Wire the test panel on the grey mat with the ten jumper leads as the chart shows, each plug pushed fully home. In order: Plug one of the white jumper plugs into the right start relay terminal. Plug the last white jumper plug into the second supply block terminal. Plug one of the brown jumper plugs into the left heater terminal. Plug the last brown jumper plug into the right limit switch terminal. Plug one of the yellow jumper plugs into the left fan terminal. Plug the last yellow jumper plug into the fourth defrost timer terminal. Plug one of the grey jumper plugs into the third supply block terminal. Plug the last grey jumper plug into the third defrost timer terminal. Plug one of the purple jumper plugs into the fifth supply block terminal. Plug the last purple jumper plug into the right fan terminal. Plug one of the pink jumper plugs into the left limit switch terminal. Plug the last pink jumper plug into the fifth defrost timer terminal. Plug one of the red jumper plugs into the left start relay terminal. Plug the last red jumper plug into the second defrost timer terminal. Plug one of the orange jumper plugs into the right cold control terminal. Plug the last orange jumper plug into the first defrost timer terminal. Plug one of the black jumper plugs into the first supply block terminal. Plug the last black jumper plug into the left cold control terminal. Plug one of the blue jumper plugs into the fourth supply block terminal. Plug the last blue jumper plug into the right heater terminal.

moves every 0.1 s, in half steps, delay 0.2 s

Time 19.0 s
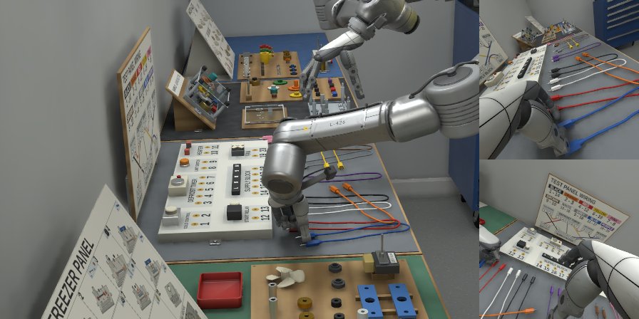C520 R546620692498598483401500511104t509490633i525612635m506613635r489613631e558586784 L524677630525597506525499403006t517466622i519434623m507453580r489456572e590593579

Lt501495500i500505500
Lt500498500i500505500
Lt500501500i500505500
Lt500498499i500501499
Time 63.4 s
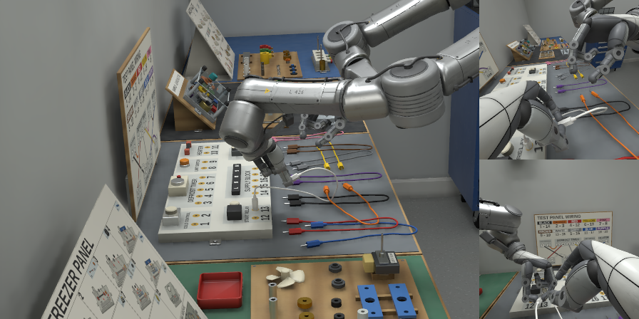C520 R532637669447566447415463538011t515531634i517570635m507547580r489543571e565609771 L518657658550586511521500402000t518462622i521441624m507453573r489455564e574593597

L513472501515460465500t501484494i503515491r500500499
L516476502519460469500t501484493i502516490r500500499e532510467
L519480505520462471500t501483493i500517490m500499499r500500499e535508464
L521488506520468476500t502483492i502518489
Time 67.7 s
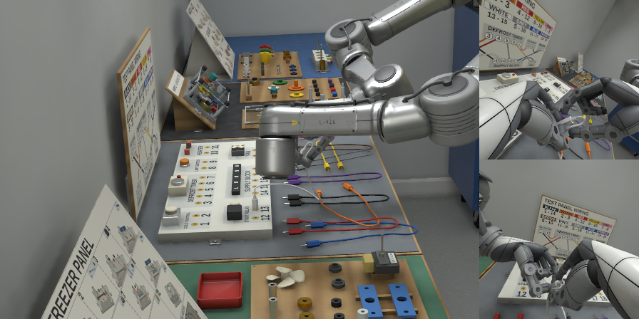C520 R527642662454585476414464537010t515532635i517570635m507547580r489543571e564604751 L524647661562548562571501429000t518461622i520441624m507452568r489454560e588597583

Lt502479491
Lt502479490
Lt502478490
Lt502478490
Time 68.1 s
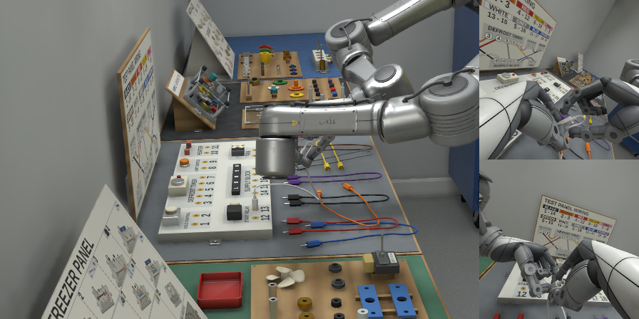C520 R527642662454585476414464537011t515532634i517570635m507547580r489543571e564604751 L524647661562548562571501429000t518462623i519441624m507452568r489454560e588597583

Rt500503500i499500501 Lt502478490
Rt501505500i500497501 Lt502478490
Ri500496500 Lt502478490
Rt501505500i501493500 Lt502478490
Rt501505500i501494500 Lt502478490
Rt501505500i501494500 Lt502478490
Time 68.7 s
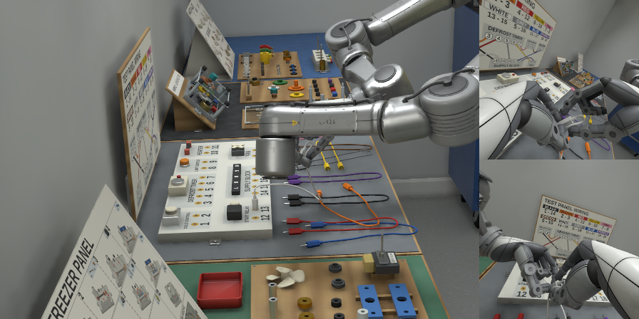C520 R527642662454585476414464537007t516534634i517568636m507547580r489543571e564604751 L524647661562548562571501429000t518462623i519441624m507452568r489454560e588597583

Rt501506500i500498500 Lt502478490
Rt501507499 Lt502478490
R501500503t501511497i501489497r500500499 Lt502478490
Rt503523491i504476491m500500497r500501497 Lt502478490
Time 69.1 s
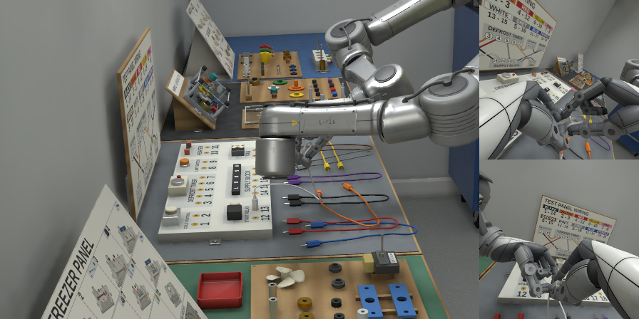C520 R527641662454585476414464537002t516537636i517564637m507547580r489543571e564604751 L524647661562548562571501429000t518461623i519441624m507452568r489454560e588597583

Rt504534484i507465483r500500497 Lt502478490
Rt505539480i508461478m500500496r500500497 Lt502478490
Rt505537481m500500497r500500497 Lt503478490
Rt505537481m500500497r500500497 Lt503478490
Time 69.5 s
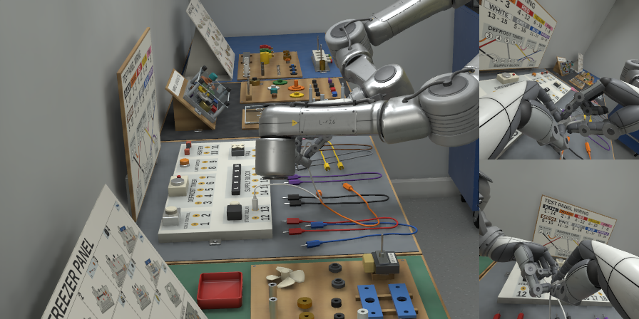C520 R527642662454585476414464537000t517540634i517562636m507547577r489544568e564604751 L524647661562548562571501429000t518461623i519441624m507452568r489454560e588597583

Rt505537481m500500497r500500497 Lt503478490
Rt505537481m500500497r500501497 Lt503478490
Rt505537481m500500497r500501497 Lt503478490
Rt505537481m500500497r500501497 Lt502480491i504520488
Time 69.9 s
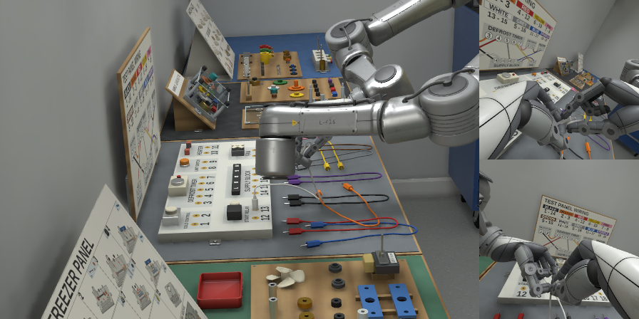C520 R527642662454585476414464537000t517541634i517562636m507547573r489544564e564604751 L524647661562548562571501429000t518461623i519441624m507452568r489454560e588597583

Rt505537481m500500497r500501498 Lt501489495i502510493m500501503r500501504
Rt505537481m500501497 Lt499502498i499496498m500501504r500503508
Rt505537481r500502499 Lt499508500i499489500m500501510r500501508
Rt505537481 Lt499509500i499488500r500501506
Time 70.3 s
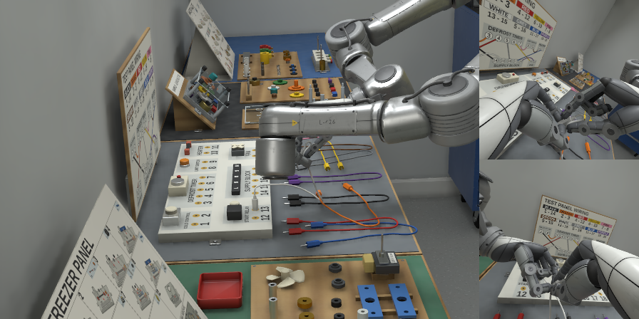C520 R527642662453585476415464537000t517541634i517562636m507547570r489545561e564604751 L524647661562548562571501429000t518461622i519440624m507452570r489454563e588597583

Rt505537481 Lt499508501i499492501r500501504
Rt505537481 Lt500502500i500498500m499500503
Rt505537481
Rt505537481 L500498500i500501500m500500501
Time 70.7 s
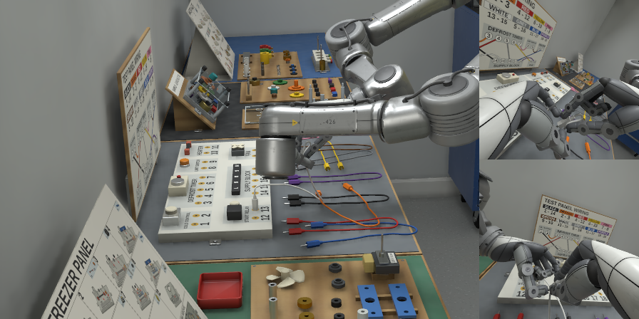C520 R527642662454585477414464537000t517541634i517562636m507548568r489547560e564604751 L524647661562548562571501429014t516470622i518428624m507453579r489457571e588597583

R504494501t505537481 L493496495
R504488506501498498500t505537481 L483490487
R502476511502492494500t505537481 L471486474
R491468522505482491500t505537481 L466486472497502501500
R475468537509472486500t505537481e473450569 L470492489493506506500
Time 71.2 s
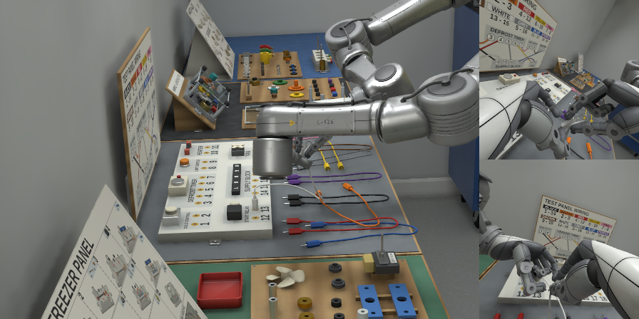C520 R528641662454586476414464536000t517541634i517562636m507548568r489547560e564603752 L522646659562548562571501429012t516470622i518429624m507453580r489457571e587597584

R458476553513466483500t505537481e473440588 L481498510487510512500
R447488559516462480500t505537481e481440595 L493502523481516521500
R442500561516458480500t505537481e489444590 L499504530477520527500
R443512559518458481500t505537481e495448580 L501506530474522533500
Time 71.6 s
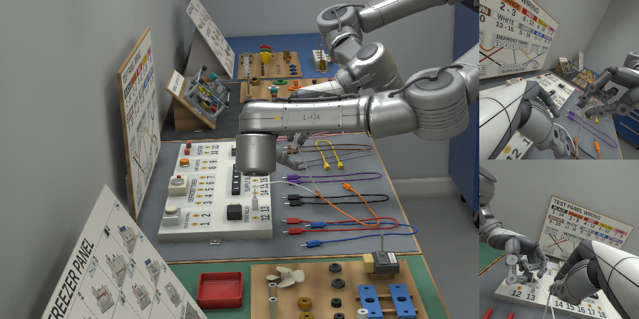C520 R523636669467591475406470517000t517541634i517562636m507548568r489547560e559594766 L515645655562553557568500427012t516470622i518429624m507453580r489457571e582595588

R442524557520458482500t505537481e498452561 L503508531476524536500
R443536553521458484500t505537481e499458542 L505508532477524536500
R449544549520460486500t505537481 L507510531479524539500
R459550540522464487500t505537481 L508510529480524540500
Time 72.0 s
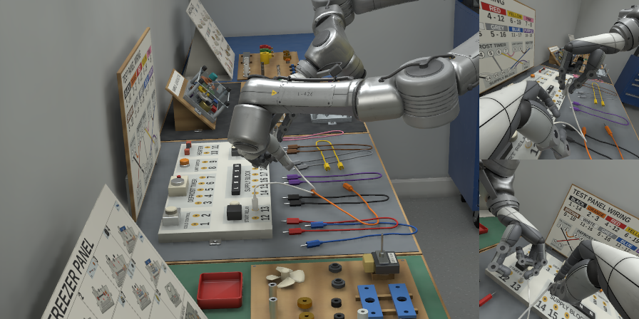C520 R511639681487598482403484484000t517541634i517562636m507548568r489547560e557583782 L515648661555575536555500416012t516470622i518429624m507453580r489457571e578591590

R470552529519468490500t505537481 L509512527482522536500
R479550520513478494500t505537481 L508512523486520531500
R489544513507488498500t505537481 L506512517490514526500e497492501
R495538507t505537481 L506514513494508515500e496500505
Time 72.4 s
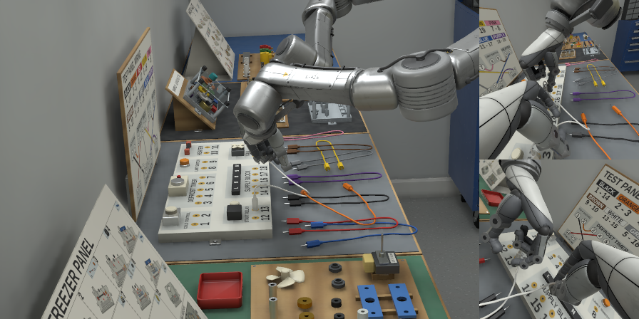C520 R502650689499600496410498456000t517541634i517562636m507548568r489547560e556577784 L515652666536592515539500408012t516470622i518429624m507453580r489457571e578588590

R500528506500498500500t505537481 L503512508497504507500e497508507
R503516503t505537481 L504508506
R501502503t505537481
Rt505537481
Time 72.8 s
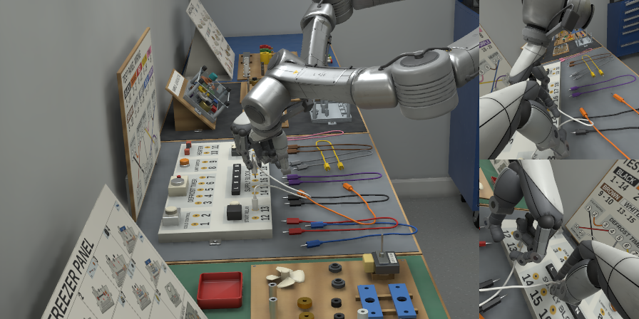C520 R500659691501600500413501451000t517541634i517562636m507548568r489547560e557581782 L515655668525597508531499405012t516470622i518429624m507453580r489457571e578588590

Rt505537481
Rt505537481
R504502501499500502500t505537481
R504510501495500507500t505537481
R506516502493500508500t505537481
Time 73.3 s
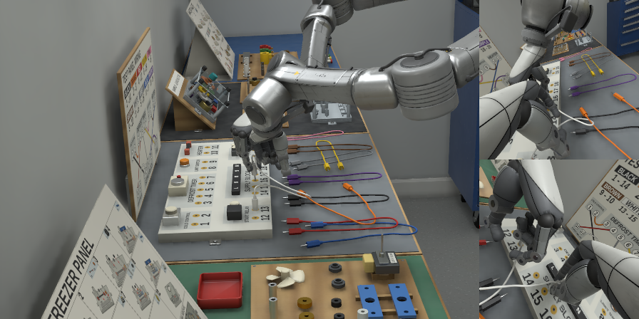C520 R499660691501600500413500451000t517541634i517562636m507548568r489547560e557581782 L515656668525597508531499405012t516470622i518429624m507453580r489457571e578588590

R505516504t505537481
R503510503t505537481
R502508501t505537481
R502506501t505537481
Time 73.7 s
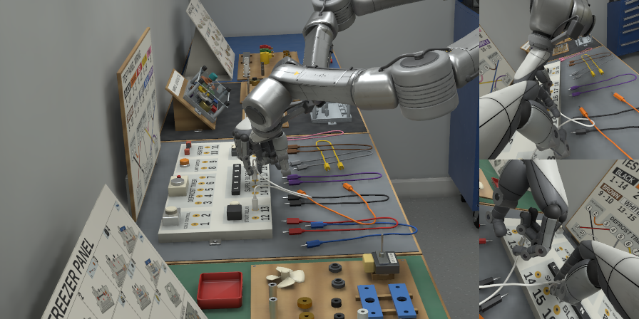C520 R500663691497600497413496451000t517541634i517562636m507548568r489547560e558586784 L515656668525597508531499405012t516470622i518429624m507453580r489457571e578588590

R504506501t505537481e498500493
R504506501t505537481
Rt505537481
R503502503t505537481
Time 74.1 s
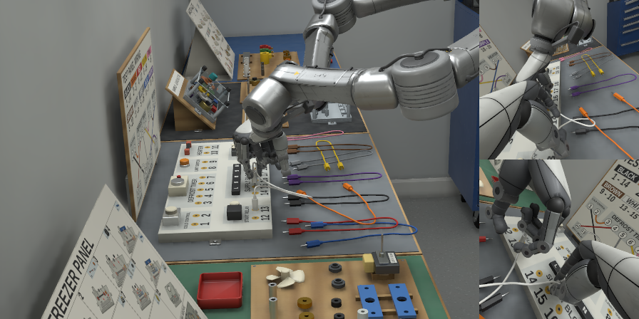C520 R500664691497600496413495451000t517541634i517562636m507548568r489547560e558587784 L515656668525597508531499405012t516470622i518429624m507453580r489457571e578588590

Rt505537481
Rt505537481
R503504503t505537481
R504508501501500503500t505537481
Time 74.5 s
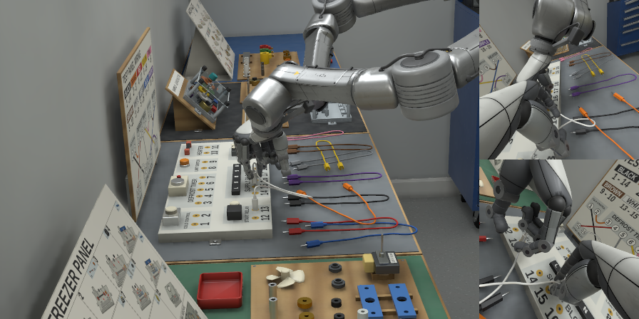C520 R500665691497600496413495451000t517541634i517562636m507548568r489547560e558587784 L515656668525597508531499405012t516470622i518429624m507453580r489457571e578588590

R506512502t505537481
R504516501t505537481
R503516503t505537481
R503518503t505537481
